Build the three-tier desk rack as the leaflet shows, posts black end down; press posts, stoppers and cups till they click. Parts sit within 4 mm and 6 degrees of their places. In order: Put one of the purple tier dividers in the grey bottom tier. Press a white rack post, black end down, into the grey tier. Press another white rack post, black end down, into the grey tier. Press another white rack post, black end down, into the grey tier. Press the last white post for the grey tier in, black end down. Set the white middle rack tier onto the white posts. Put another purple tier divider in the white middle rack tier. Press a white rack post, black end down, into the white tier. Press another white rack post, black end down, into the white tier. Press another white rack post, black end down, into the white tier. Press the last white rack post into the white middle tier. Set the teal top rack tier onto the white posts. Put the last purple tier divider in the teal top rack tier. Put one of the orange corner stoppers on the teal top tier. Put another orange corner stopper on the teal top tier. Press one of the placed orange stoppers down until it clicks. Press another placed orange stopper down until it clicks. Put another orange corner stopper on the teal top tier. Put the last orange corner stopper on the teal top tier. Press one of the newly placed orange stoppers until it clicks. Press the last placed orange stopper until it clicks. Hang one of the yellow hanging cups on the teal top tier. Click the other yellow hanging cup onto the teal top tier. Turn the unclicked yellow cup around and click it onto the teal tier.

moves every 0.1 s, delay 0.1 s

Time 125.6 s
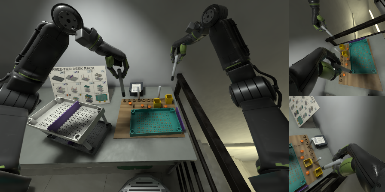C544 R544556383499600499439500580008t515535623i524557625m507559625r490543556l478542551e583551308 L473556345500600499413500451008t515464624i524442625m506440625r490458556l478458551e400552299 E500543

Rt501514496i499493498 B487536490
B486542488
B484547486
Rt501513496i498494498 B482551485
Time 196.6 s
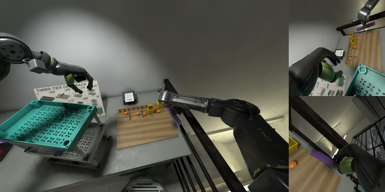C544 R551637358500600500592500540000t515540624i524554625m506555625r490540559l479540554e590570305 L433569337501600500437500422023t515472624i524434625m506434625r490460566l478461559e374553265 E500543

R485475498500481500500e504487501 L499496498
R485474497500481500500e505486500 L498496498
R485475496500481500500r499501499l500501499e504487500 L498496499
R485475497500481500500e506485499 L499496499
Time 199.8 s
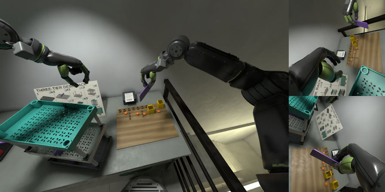C544 R504574350500600499410500543000t515540624i524554625m507555625r490543556l478542551e589545307 L432560337501600500437500422023t515472624i524434625m506434625r490460566l478461559e375550268 E500543

R486489496500482500500 L499498498
R486489496500481500500 L499498498
R487489497500482500500 L499498499
R488490497500484500500 L499498499
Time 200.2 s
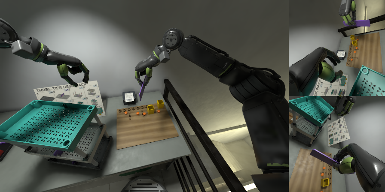C544 R498569349500600499401500516000t515540624i524554625m507555625r490543556l478542551e581545310 L432559337501600500437500422023t515472624i524434625m506434625r490460566l478461559e375550268 E500543

R490493498500488500500
R493495498500492500500
R497497498500496500500 L500499499
hold
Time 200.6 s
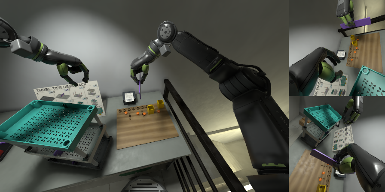C544 R495567349500600498400500499000t515540624i524554625m507555625r490543556l478542551e576545311 L432559337501600500437501422023t515472624i524434625m506434625r490460566l478461559e376550268 E500543

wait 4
L499500499
hold
L499500499
hold
hold
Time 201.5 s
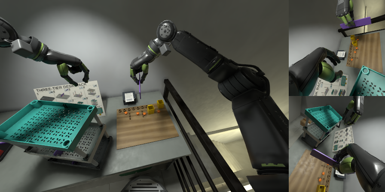C544 R495567349500600498400500499000t515540624i524554625m507555625r490543556l478542551e576545311 L432559337501600500437500422023t515472624i524434625m506434625r490460566l478461559e376550268 E500543

hold
B499503499
B496510498
B492517497
B488525497
B485532496
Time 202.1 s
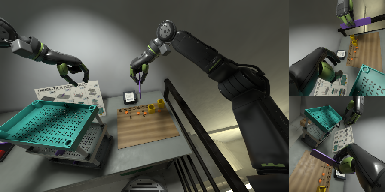C544 R494567349500600498400500499000t515540624i524554625m507555625r490543556l478542551e573545310 L431559337500600500437500422023t515472624i524434625m506434625r490460566l478461559e372550266 E500543

B482538494
B480543493
B478547493
B477551492
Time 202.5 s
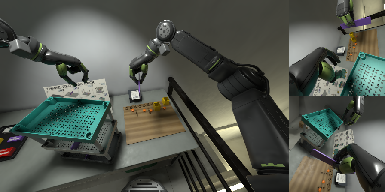C544 R494566348500600499400500499000t515540624i524554625m507555625r490543556l478542551e573545310 L431559337501600500437500422023t515472624i524434625m506434625r490460566l478461559e372550267 E500543

B475555491
B474558491
B472559491
B472560491
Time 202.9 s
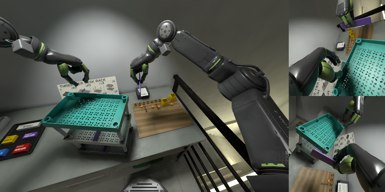C543 R495567349500600499400500499000t515540624i524554625m507555625r490543556l478542551e573545310 L432559338501600500437501422023t515472624i524434625m506434625r490460566l478461559e373550268 E500543

B472560491
B473558492
B474556492
B475553492
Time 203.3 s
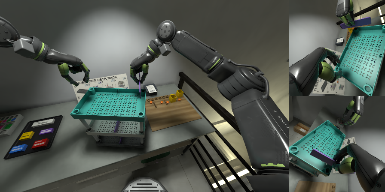C543 R495567350500600499400500499000t515540624i524554625m507555625r490543556l478542551e574545311 L432559338501600500437501422023t515472624i524434625m506434625r490460566l478461559e374550269 E500543

B477549492
B479545493
B481540494
B484533495
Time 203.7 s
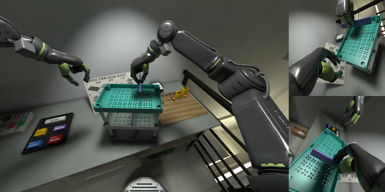C543 R496567350500600498400500499000t515540624i524554625m507555625r490543556l478542551e575545311 L433559339501600500437501422023t515472624i524434625m506434625r490460566l478461559e375550270 E500543

B488527496
B491520497
B494513498
Rt502508498m499494497 B497506499
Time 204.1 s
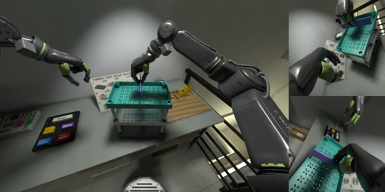C543 R496567350500600498400500499000t515540624i524554625m507555625r490543556l478542551e577545312 L433559339501600500437501422023t515472624i524434625m506434625r490460566l478461559e377550270 E500543

hold
hold
hold
hold
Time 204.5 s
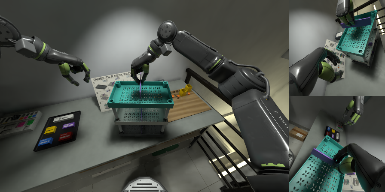C543 R496567350500600498400500499000t515539625i524554625m506554625r490543556l478542551e576545312 L433559338501600500437500422023t515472624i524434625m506434625r490460566l478461559e376550270 E500543

hold
hold
hold
Rt501509497i499496499
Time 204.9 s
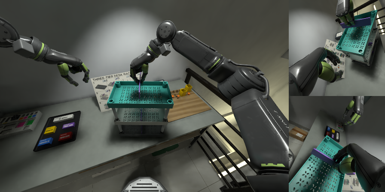C543 R495567349500600498400500499000t515539625i524554625m506554625r490543556l478542551e576545312 L432559338501600500437501422023t515472624i524434625m506434625r490460566l478461559e377550269 E500543

hold
hold
R501500499500500502500
R502501499499500504500
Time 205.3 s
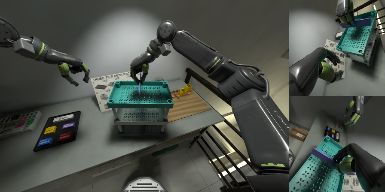C543 R495567350500600498400500499000t515540625i524554626m506554625r490543556l478542551e576545312 L432559338501600500437501422023t515472624i524434625m506434625r490460566l478461559e376550269 E500543

R505503500498500508500
R507504502497501511500
R509506503497501513500
R508507502497501514500
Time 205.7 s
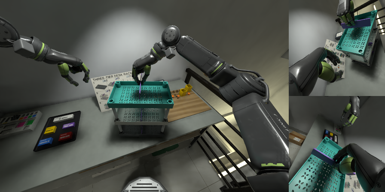C543 R496569350487599495401487500000t515540625i524554626m506554625r490543556l478542551e582553311 L432559338501600500437501422023t515472624i524434625m506434625r490460566l478461559e377550270 E500543

R505506501497500511500
R503503500498500507500
hold
R501500499
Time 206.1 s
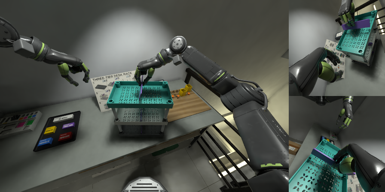C543 R497571351473596491404473502000t515540625i524554626m506554625r490543556l478542551e585558310 L432559338501600500437501422023t515472624i524434625m506434625r490460566l478461559e376550269 E500543

hold
hold
hold
hold
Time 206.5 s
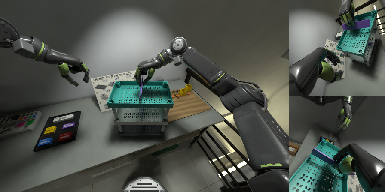C543 R498571351473596491404473502000t515540625i524554626m506554625r490543556l478542551e585558310 L432559338501600500437501422023t515472624i524434625m506434625r490460566l478461559e376550269 E500543

R502499498t500509497m499496497
hold
hold
R502503498498499501500
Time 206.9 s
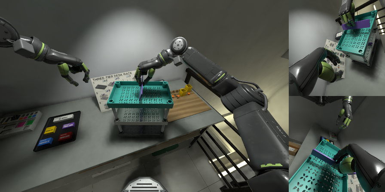C543 R498571351473596491404473502000t515540625i524554626m506555624r490543556l478542551e585559310 L432559338501600500437501422023t515472624i524434625m506434625r490460566l478461559e376550269 E500543

R502506498496498502500
R502507498496498501500
R501506499
R501504501500500500500
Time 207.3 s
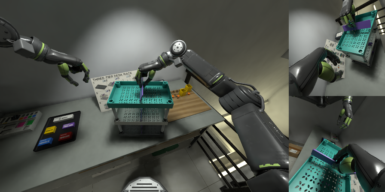C543 R498574351472595486404472501000t515540625i524554626m506555624r490543556l478542551e584561310 L432559338501600500437501422023t515472624i524434625m506434625r490460566l478461559e376550269 E500543

R501502503
R501500504
R501499503501500500500
R501501500503500500500
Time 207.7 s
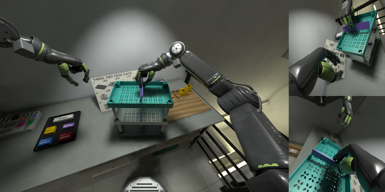C543 R498575353472595487404472501000t515540625i524554626m506555624r490543556l478542551e583561311 L432559338501600500437501422023t515472624i524434625m506434625r490460566l478461559e376550269 E500543

R501503497506501500500
R501504496t500509497i498495498m500496499
R502503496
R503501497
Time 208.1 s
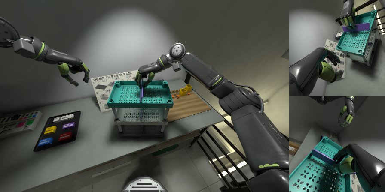C543 R498577352472596492404472500000t515540625i523554626m506555625r490543556l478542551e585562310 L432559338501600500437501422023t515472624i524434625m506434625r490460566l478461559e376550270 E500543

R504501497
R505501497
R505499498500499499500e501496500
R500499499500499492500e492486504
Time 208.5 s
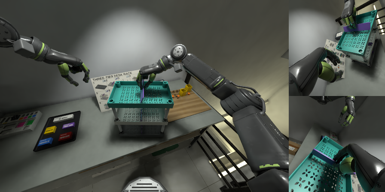C543 R499577351473596492404473499000t514540625i523554626m506555625r490543556l478542551e586562309 L432559338501600500437501422023t515472624i524434625m506434625r490460566l478461559e376550269 E500543

R494499499500500485500
R489500499500500481500
R489501499500500482500
R495502498500500489500
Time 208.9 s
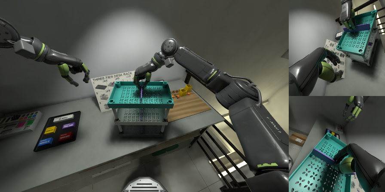C543 R496578352497600492400497499000t514540625i523554626m506555625r490543556l478542551e577553313 L432560338501600500437501422023t515472624i524434625m506434625r490460566l478461559e376550269 E500543

R501503498
R503506499
R502508499501500500500
R501508499
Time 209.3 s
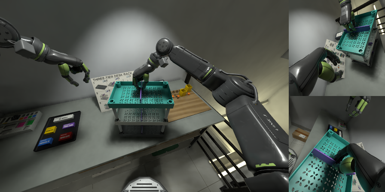C543 R496581352501600492400501499000t514540625i523554626m506555625r490543556l478542551e576554313 L432560338501600500437501422023t515472624i524434625m506434625r490460566l478461559e376550269 E500543

R500507499
R500504499
R501501499
hold
